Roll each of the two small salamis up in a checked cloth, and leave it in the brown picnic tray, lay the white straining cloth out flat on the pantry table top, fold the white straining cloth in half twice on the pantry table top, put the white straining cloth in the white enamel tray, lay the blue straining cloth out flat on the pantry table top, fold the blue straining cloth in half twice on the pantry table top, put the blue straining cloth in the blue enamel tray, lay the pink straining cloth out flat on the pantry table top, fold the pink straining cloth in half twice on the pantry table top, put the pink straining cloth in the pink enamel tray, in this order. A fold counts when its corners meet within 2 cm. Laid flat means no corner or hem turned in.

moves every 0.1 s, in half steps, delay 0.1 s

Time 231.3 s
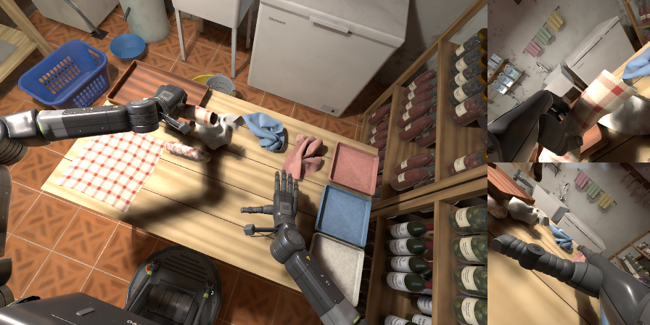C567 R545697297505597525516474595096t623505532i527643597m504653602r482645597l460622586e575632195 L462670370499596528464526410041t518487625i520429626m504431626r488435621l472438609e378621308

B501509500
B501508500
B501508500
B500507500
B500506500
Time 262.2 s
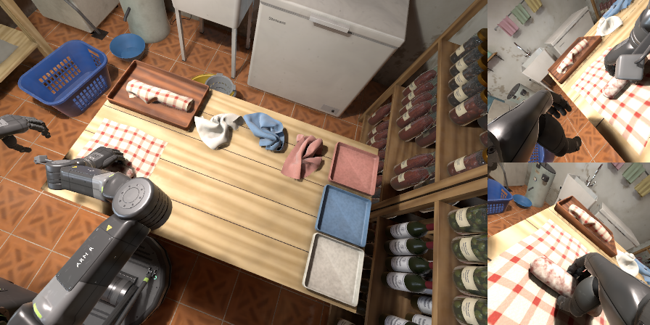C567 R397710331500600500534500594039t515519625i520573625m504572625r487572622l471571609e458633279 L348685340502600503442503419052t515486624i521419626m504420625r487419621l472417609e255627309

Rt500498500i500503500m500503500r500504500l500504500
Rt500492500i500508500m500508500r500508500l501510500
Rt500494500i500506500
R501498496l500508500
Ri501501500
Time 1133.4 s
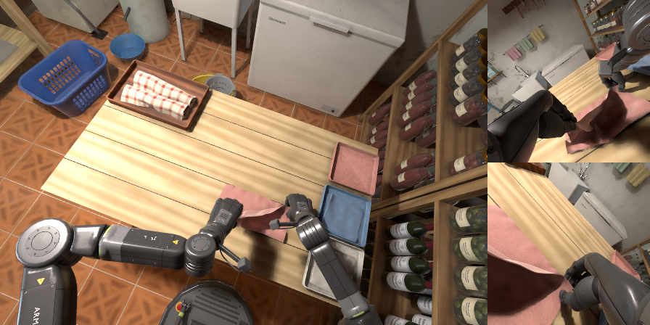C567 R562711293501600500509500600016t516531625i521561626m504562625r488562622l473564609e592659196 L512683283519597518460524412000t515459626i522451625m504452626r487453622l473451610e413640258

R500498494t499505500i500494500m500495500r500494500l500496500
R500498494t500505500i500494500m500495500r500494500l500496500
R498498493t500505500i500494500m500495500r500494500l500496500
R498498493t500505500i500494500m500495500r500494500l500496500
Rt500505500i500493499m500495500r500494500l500495500
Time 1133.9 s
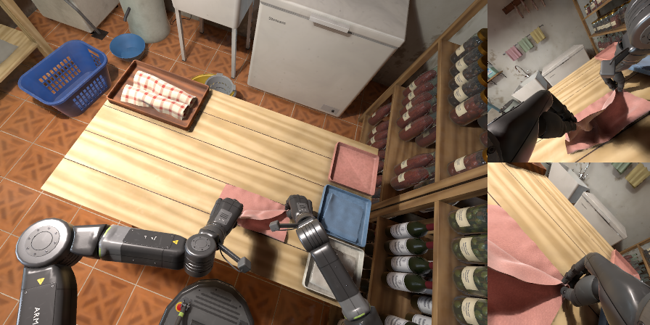C567 R562711292501600500509499600003t515537625i522554626m504556625r488554622l473558609e593660196 L512683283519597518460524412000t515459626i522451625m504452626r487453622l473451610e413640258

Rt500506500i499494498m500495500r500495499l500495500
Rt500508499m500494500l500495500
Rt500506498m500499499l500495500
Rt501512496i499492497m500497498
Rt502517494i499489496m500496497
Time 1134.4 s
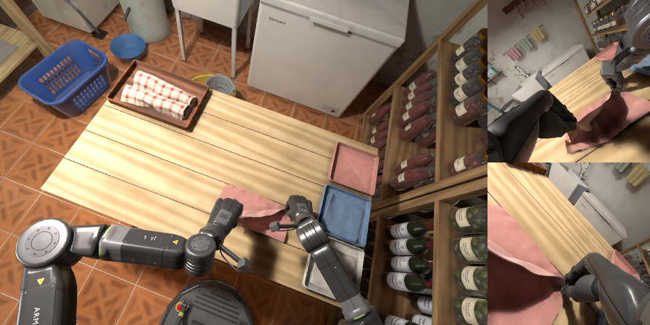C567 R561711292501600500509500600000t515539626i521552626m504551626r488547621l472550609e593660195 L512683283519597518460524412000t515459626i522451625m504452626r487453622l473451610e413640258

Rt502519493i499488495m501495497
hold
Ri498489496
Rm500495498
hold
hold
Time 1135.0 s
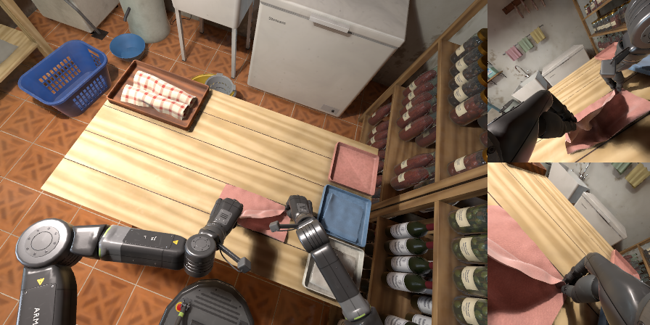C567 R561710292501600500509499600000t515541625i522550626m504551625r488547621l473549609e593659195 L512683283519597518460524412000t515459626i522451625m504452626r487453622l473451610e413640258

hold
R501490493500502503500 L497496500
R500480489500506506500e511490494 L493494505
R499468486502510507500 L489490506
R498462482503512508500 L486488506
R496460478505512507500 L485490505
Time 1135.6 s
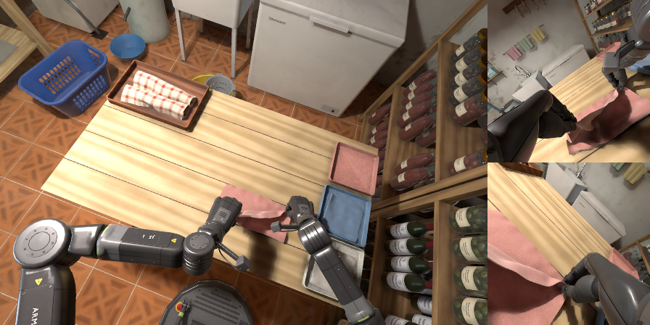C567 R561707290497600501513500599000t514541625i521550626m504550625r488547621l473549609e595658194 L511683284519597518460524411000t515459626i522451625m504452626r487453622l473451610e412639258

R493462475506512505500 L482492505
R492462473509512505500 L483492504
R493464472510512504500 L482492502
R493464472511510502500 L483492501501500499500
R493468469511508500500 L484494499
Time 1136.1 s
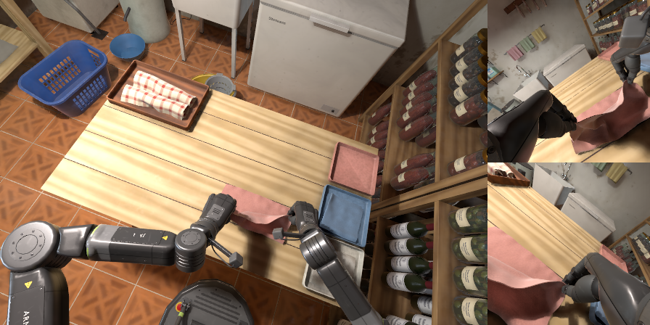C567 R560698285493599508524494597000t514541625i521550626m504550625r488547621l473549609e600657189 L506681286519597518460524412000t515459626i522451625m504452626r487453622l473451610e407639256

R490470466513506498500 L484496499504500498500
R487474464514504497500 L486496498504500498500
R486474462515504498500e517500475 L487496496506500497500
R487476461515504498500e517498475 L486496495506500497500
R487476461517504496500 L486498495507500498500
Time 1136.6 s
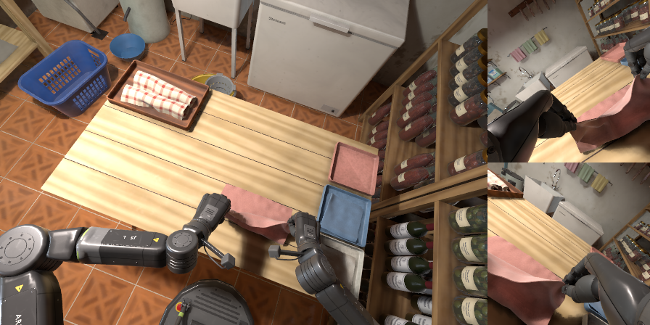C567 R557691277495598520529482594000t514541625i521550626m504550625r488547621l473549609e604658183 L503680286521596521461527412000t515459626i522451625m504452626r487453622l473451610e403639255

R487482461515504495500 L484502494507500498500
R486490460517502494500 L484510488508500497500
R484500458517500494500 L484518482513500495500
R486506457518500492500 L483524477515500495500e481520488
R486510457518500492500 L482526472514500494500
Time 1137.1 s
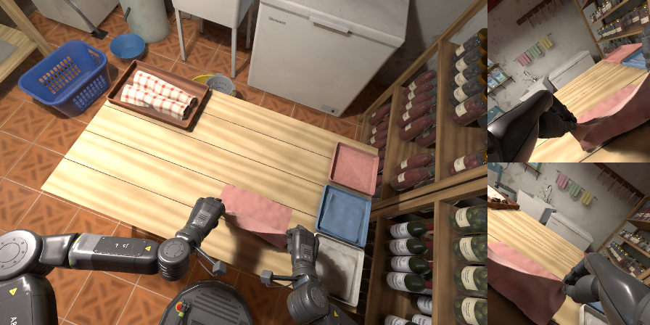C567 R554687269499594533530468590000t514541625i521550626m504550625r488547621l473549609e607660177 L499681285523594526461533414000t515459626i522451625m504452626r487453622l473451610e398642252

R484514458517500494500 L483528471514500494500
R484518461515500495500 L483530471514500494500
R486520465515500495500 L486530471513500495500
R487522467513500495500 L485530469513500495500
R489526468513500495500e499520477 L486530468513500495500
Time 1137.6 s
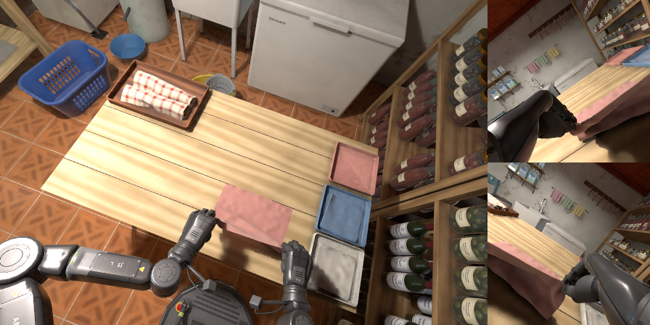C567 R550691258505587548528452583000t514541625i521550626m504550625r488547621l473549609e607667170 L495689278528588539463547420000t515459626i522451625m504452626r487453622l473451610e394649248

R490524469513500495500 L487528469513500495500
R492520476510500495500 L492522476508500497500
R494514483506500497500 L495514485507502498500
L497506492
hold
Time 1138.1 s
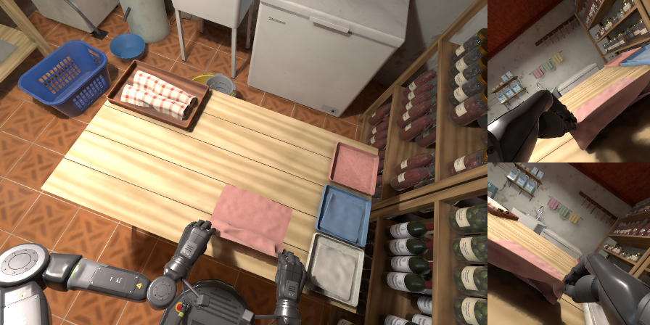C567 R548696252508582556526444579000t514541625i521550625m504550625r488547621l473549609e607672165 L492695272531583546465555425000t515459626i522451625m504452626r487453622l473451610e391655245

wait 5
R500498500
hold
hold
R503496506494500503500 L502496507493500502500
R505492513486500506500 L505492515486498506500
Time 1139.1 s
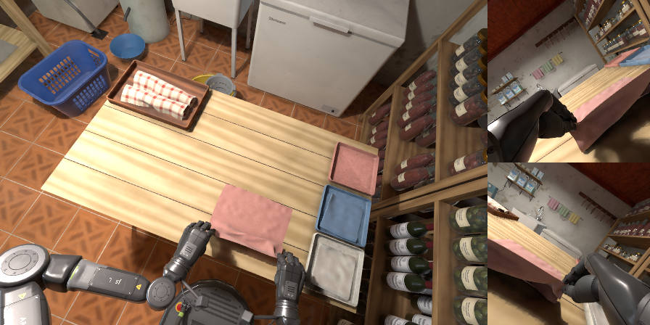C567 R548697252508583556526444579000t514541625i521550625m504550625r488547621l473549609e607672165 L492696272531583546464555425000t515459626i522451625m504452626r487453622l473451610e391656245

R508488521478500509500 L508486524479498508500e511466518
R511486526474500511500 L511484526475500509500e514458521
R512486528471500511500 L511484529471500511500
R511484526471500511500 L511486529471500511500
R510488528472500510500 L513488531471500511500
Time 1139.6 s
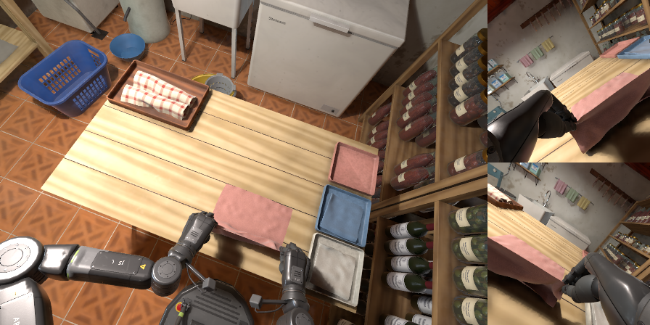C567 R550694257500593537530464589000t514541625i521550626m504550625r488547621l473549609e607666170 L494694278523593528461535415000t515459626i522451625m504452626r487453622l473451610e394648249

R511494532474500511500 L513494533472500512500
R514502535474500511500e493476531 L514502535474500511500
R516506539472500512500e490474534 L513508539474498511500
R514512540472500510500 L516510539472498510500
R514512540474500511500 L516512542472500510500
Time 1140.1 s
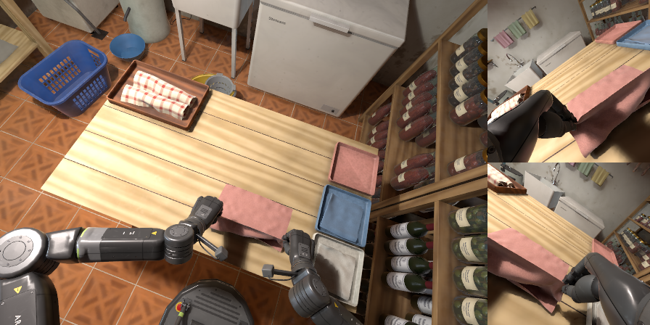C567 R553695266491599513532490594000t514542625i521550626m504550625r488547621l473549609e606660179 L497695286514599504460510409000t515459626i523450625m504452626r487453622l473451610e400641253

R516512539474500511500 L516512542474500511500
R516512539474500511500 L516512539474500511500
R514512540476500508500 L514514538476500511500
R514516540479500508500 L514516538479498508500
R514518538483500506500 L513518536483498506500e549500512
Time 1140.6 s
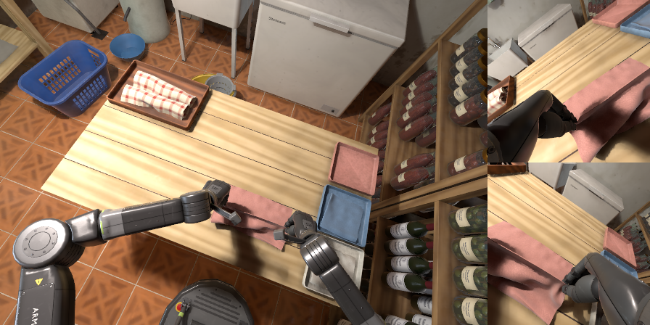C567 R556699276482598490532515594000t514542625i521550626m504550625r488547621l473549609e600657189 L501699296505598481460484410000t515458626i523450625m504452626r487453622l473451610e412639258

R513518533487500505500 L513518533487500505500
R509514525492500503500 L511514526492500503500
R506508517496500502500 L508510515494500503500
R502502507 L503504506
hold
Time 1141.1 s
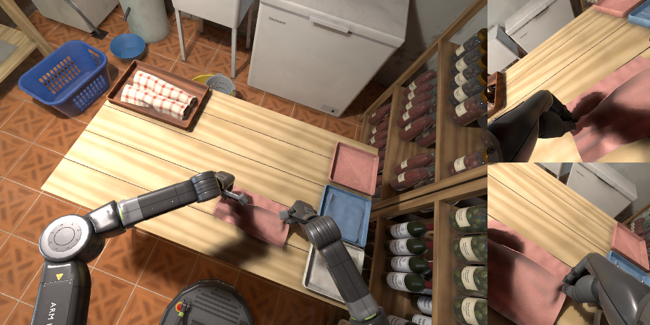C567 R559703283478596481530525592000t514542625i521550626m504550625r488547621l473549609e594656196 L504703303501596471461474412000t515458626i523450625m504452626r487453622l473451610e422640260

hold
hold
R501500499
hold
hold
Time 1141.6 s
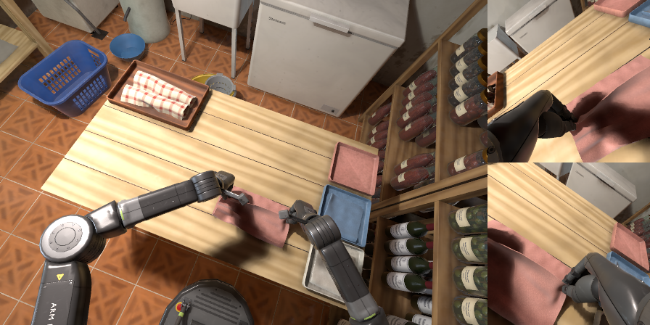C567 R559703283479596481531525592000t514542625i521550626m504550625r488547621l473549609e594656196 L504703303501596472461474412000t515458626i523450625m504452626r487453622l473451610e422641260

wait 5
R502500504497500500500 L502502507499500501500
R503504511496500502500 L505506515497500500500
R505508518496500502500 L508512521496500502500
R507512522 L507514525496500502500
R507514525496500502500 L508516527496500502500
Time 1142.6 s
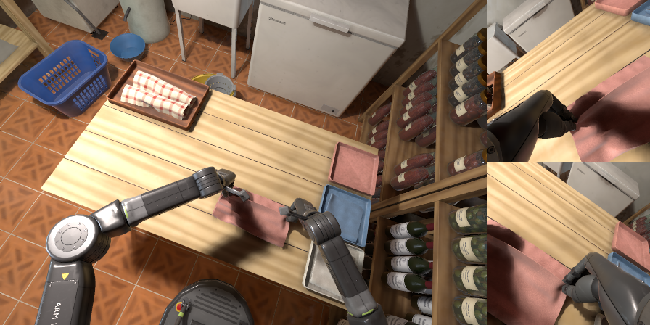C567 R560705285478595479530527591000t514542625i521550626m504550625r488547621l473549609e591656198 L504704306501595470461473412000t515458626i523450625m504452626r487453622l473451610e425642260

R508514524 L509516525
R508512518499500501500 L508514518499500501500
R505510510499500501500 L505508510499500501500
R502504504 L502502504
hold
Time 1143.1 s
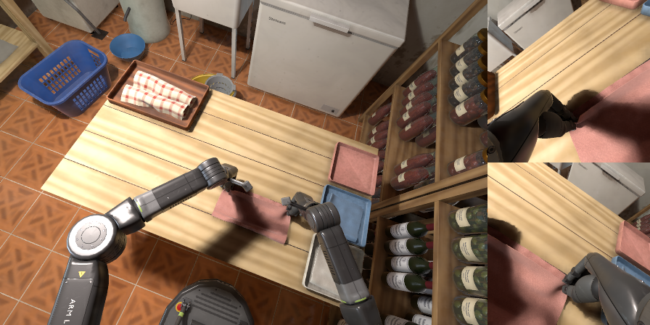C567 R561708291477594477530530591000t514542625i521550626m504550625r488547621l473549609e586656203 L506708311499594467461470413000t515458626i523450625m504452626r487453622l473451610e433644260

L499498499
hold
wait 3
R498498496
hold
hold
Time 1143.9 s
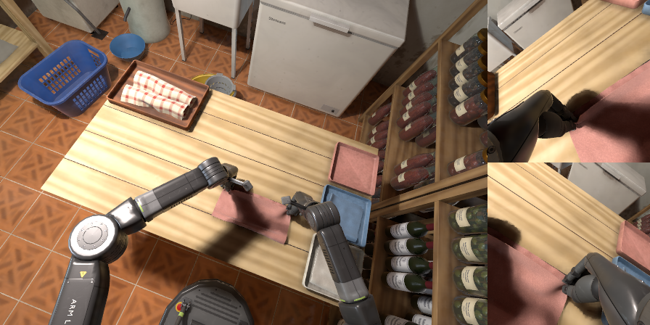C567 R561709291477594476530530591000t514542625i521550626m504550625r488547621l473549609e586656203 L506709312499594467461469413000t515458626i523450625m504452626r487453622l473451610e433644260

hold
Rt502513495i499492497m500498498r500501501l499501500 Lt501484495i498508497m501503498r500499500l499498500
Rt502502498i500502500m500505500r499509501l497508501 Lt500496497i499497500m500494499r500491500l498492501
Rt501490500i500509500m500513500r500513501l499516501 Lt500510499i499488501m500487501r499485500l499484500
Rt501485500i499510499m500513500r500516500l500517500 Lt500515499i499485501m500484500r500484500l500483500
Rt501484500i499517499m500512500l502511499 Lt500516499i499483499m500486499r501489500
Rt500492500i500511500r500507499l501506499 Lt500509500i499491499m500493499r501494500l501494499
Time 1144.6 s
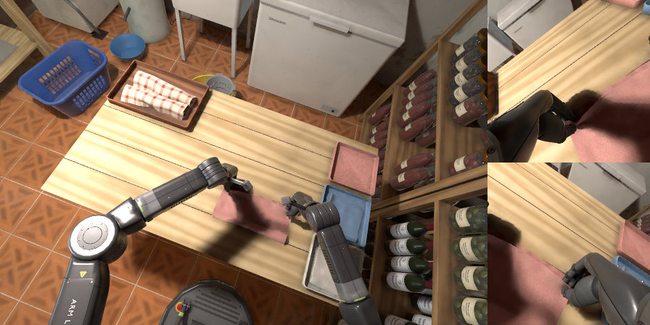C567 R561709291477594476530530591003t514538624i521555626m504558625r487557622l471560610e586656203 L506709312499594467461469413002t515461624i522445627m504443626r487442622l471440610e433644260

Ri500506500m500503500 Lt500503500i500497499
Rr500502500
Rt500501500i500499500 Li500501500
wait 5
L500496497
hold
hold
L500498497
hold
hold
R503498503506500497500 L502500504506500497500t500505500i500495500m500494500r500494500l500494500
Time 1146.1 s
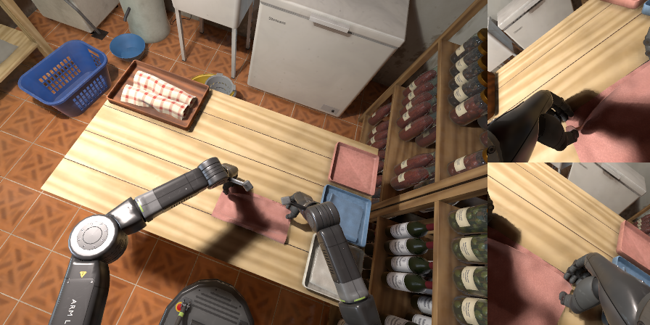C567 R561709291477594476530530591024t515527624i521566625m504567625r487567622l472569609e586656203 L506709312499594467462469413024t515473624i521434626m504434625r487434622l472431609e433644260

R505498510513500495500 L505500510513500495500t500511500i500489500m500489500r500489500l500489500
R506498517517500494500 L508502515520500494500t500516500i500484500m500484500r500488500l501487500
R509498522521502492500 L511502518524500492500t500515500i500485500m500485500r500486500l501488501
R509500525521502492500 L509502519528502493500r500489500e487498499
R509500525518500492500e501500499 L508500515530502497500
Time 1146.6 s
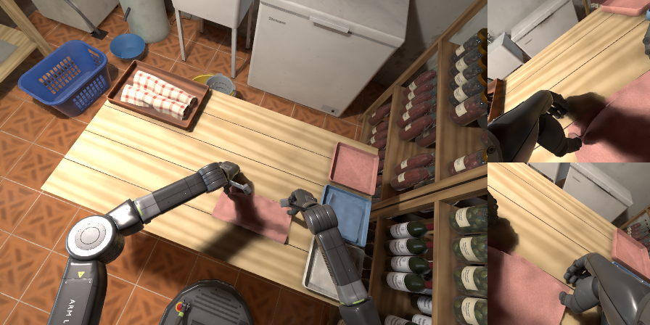C567 R563709296482598489532517593024t515527624i521566625m504567625r487567622l472569609e587658202 L508710316504598481460484410058t515490625i521416626m504417625r487418622l473415610e431645260

R509498522517500494500 L508498512527502500500l499497499
R509490519517500494500 L510496509523502502500
R506482511514500494500 L506496505516502501500
R502472504511500497500 Ll500499500
R500466500510500498500 L499498499
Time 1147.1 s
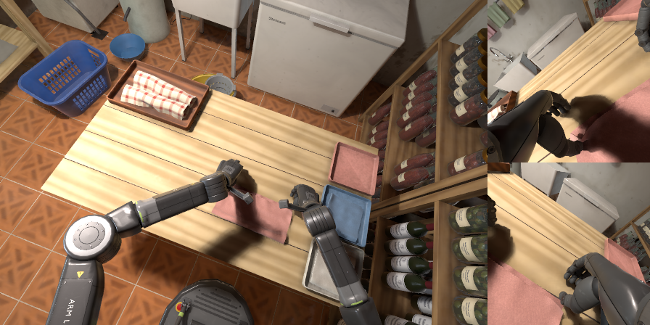C567 R565707301487599502532503595024t515527624i521566625m504567625r487567622l472569609e588658201 L510710320504600500458502409064t515493624i521414626m504414625r487413622l472411609e430645260

R501466499508500497500
R501472499507500495500
R500480500
R501488499503500500500
hold
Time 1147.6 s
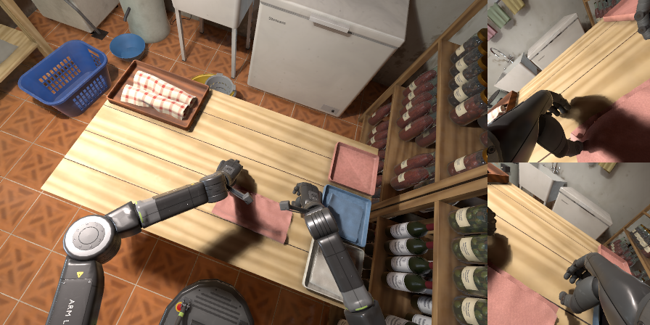C567 R566701302489599508532496595024t515527624i521566625m504567625r487567622l472569609e590656200 L510710320504600500458502409064t515493624i521414626m504414625r487413622l473411609e430645260

R500498497
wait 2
R495500490500500497500
R494502483
R492504476501500496500
R492504473501500496500
